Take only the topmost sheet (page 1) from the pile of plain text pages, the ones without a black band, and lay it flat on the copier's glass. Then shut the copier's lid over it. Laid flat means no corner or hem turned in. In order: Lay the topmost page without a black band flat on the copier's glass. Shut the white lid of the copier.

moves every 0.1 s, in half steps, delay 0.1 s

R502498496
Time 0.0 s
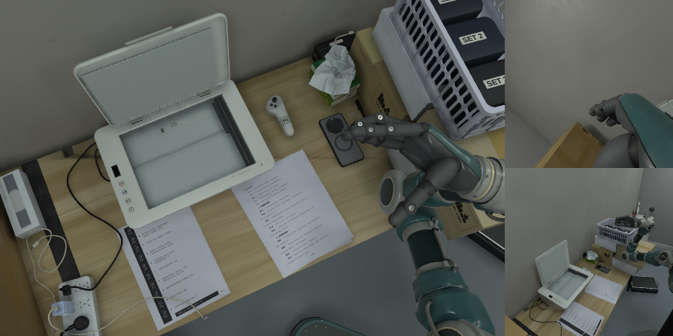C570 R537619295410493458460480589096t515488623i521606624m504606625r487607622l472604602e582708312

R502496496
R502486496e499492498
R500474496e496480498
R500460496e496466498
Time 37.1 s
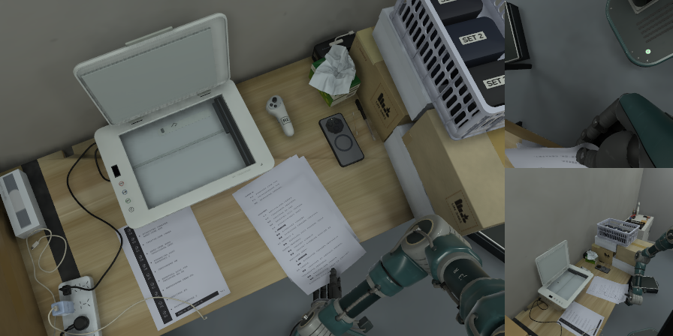C570 R558785278516538591530586459000t514539625i522550626m503548626r487547622l472549609e589697283

hold
R502492499499500498500
R500480500494500494500
R495462503486500490500
R491446508479498485500
R485432514474498481500
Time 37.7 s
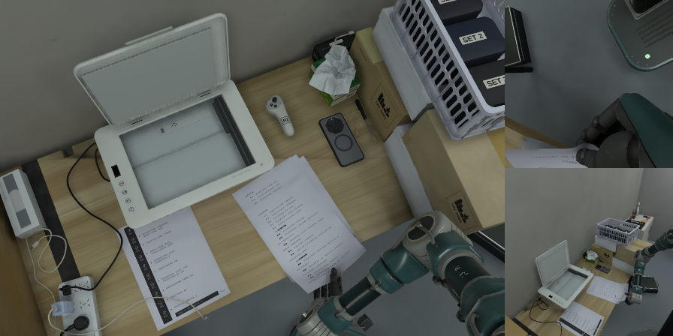C570 R557781278517543589534582454000t514539625i522550625m503548626r487547622l472549609e589694288

R480422520473498477500
R474414526473494477500t502515495
R471410528473490477500
R470404531476486477500
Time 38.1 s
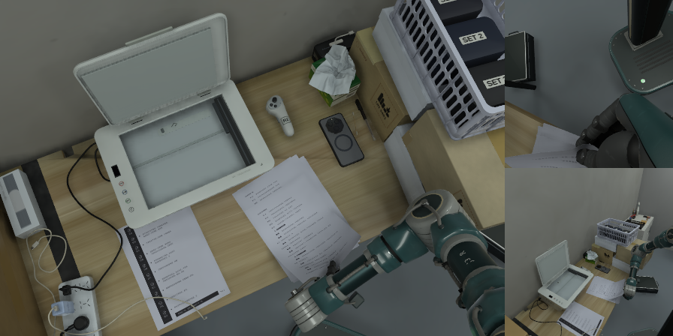C570 R553766282522556580547566441000t514539625i521550625m503548626r487547622l472549609e588686297

R468400532480482480500
R468398532485478484500e474446545
R467398533490476488500e464432552
R468396535493476490500e461420554
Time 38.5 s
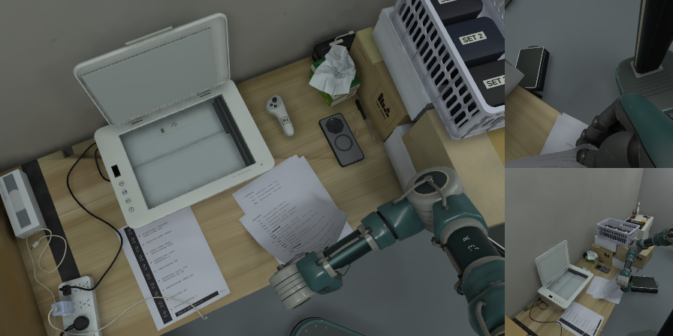C570 R547746289519564574562551440000t514539625i521550625m503548626r487547622l472549609e583676306

R470396534496478493500e465416549
R471396533500478496500e472414545
R470398531501478497500e474414538
R467400533502476499500e478414533
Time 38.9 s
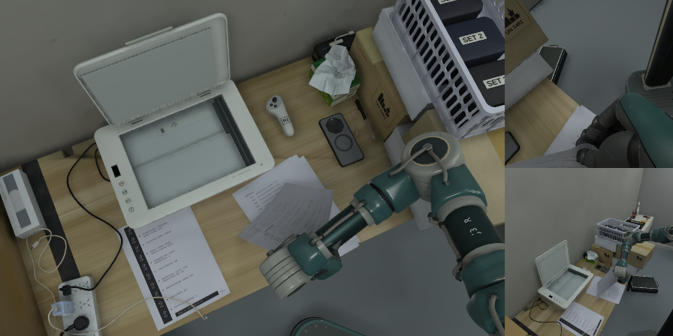C570 R540726296509566575573547450000t514539625i522550625m503548626r487547622l472549609e577659315

R462402534500476500500e481416526
R456406535500476500500e480420520
R450410537502478499500e479426516
R442416540502478499500e477424512
